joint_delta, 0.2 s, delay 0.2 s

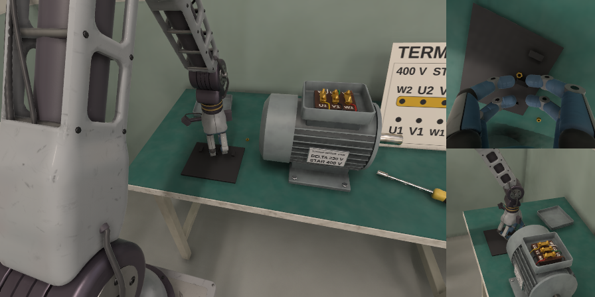R joints 2 32 118 0 30 -27, 792 -20 28, 0 0 -100, 91 42 0, 15, tips 18 -16 131, 18 16 131, -18 16 131, -18 -15 131. Torso joints 305. Base. Camera 275 -214 535, 70 23 -68, 25 -96 -7

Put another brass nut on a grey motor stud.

R499507500498494484499i500500500m500500500r500500500 B500500500
